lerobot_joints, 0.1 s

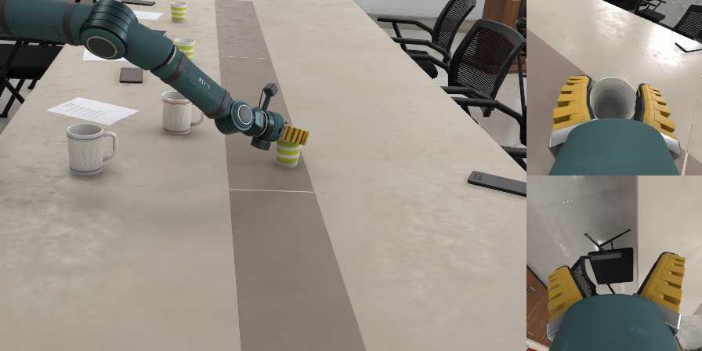R joints -41 47 -10 74 -10 71 37, 551 111 353, 0 0 -100, 0 100 0, 87. L joints 68 67 -43 58 -95 23 -28, -13 944 84, -54 77 -35, 82 58 0, 58. Torso joints 105. Camera 1628 706 689, -91 10 -40, 8 99 7
{"right_j1.pos": -40.6, "right_j2.pos": 46.7, "right_j3.pos": -9.9, "right_j4.pos": 74.1, "right_j5.pos": -10.0, "right_j6.pos": 71.0, "right_j7.pos": 37.2, "right_grip.pos": 100, "left_j1.pos": 68.4, "left_j2.pos": 66.6, "left_j3.pos": -43.0, "left_j4.pos": 58.5, "left_j5.pos": -94.9, "left_j6.pos": 23.5, "left_j7.pos": -27.8, "left_grip.pos": 67, "t1.pos": 105.4}

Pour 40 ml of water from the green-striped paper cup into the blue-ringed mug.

{"right_j1.pos": -40.6, "right_j2.pos": 46.7, "right_j3.pos": -9.9, "right_j4.pos": 74.1, "right_j5.pos": -10.0, "right_j6.pos": 71.0, "right_j7.pos": 37.2, "right_grip.pos": 100, "left_j1.pos": 68.3, "left_j2.pos": 66.7, "left_j3.pos": -43.1, "left_j4.pos": 58.4, "left_j5.pos": -94.8, "left_j6.pos": 23.8, "left_j7.pos": -28.1, "left_grip.pos": 91, "t1.pos": 105.4}
